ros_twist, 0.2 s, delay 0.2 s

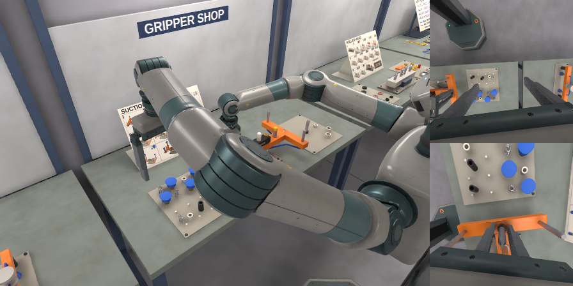R 662 105 111, 0 0 -100, 94 -35 0, 35. L 544 472 375, 0 0 -100, 0 100 0, 128. Base. Camera 9 785 887, 59 -55 -59, -69 -73 -2

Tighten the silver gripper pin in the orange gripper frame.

right_twist: {linear: {x: 0.005, y: 0.000, z: -0.001}, angular: {x: 0.00, y: 0.00, z: 2.06}}
right_gripper: {position: 0.035}
left_twist: {linear: {x: 0.000, y: 0.000, z: 0.000}, angular: {x: 0.00, y: 0.00, z: 0.00}}
left_gripper: {position: 0.128}
cmd_vel: {linear: {x: 0.000, y: 0.000}, angular: {z: 0.00}}
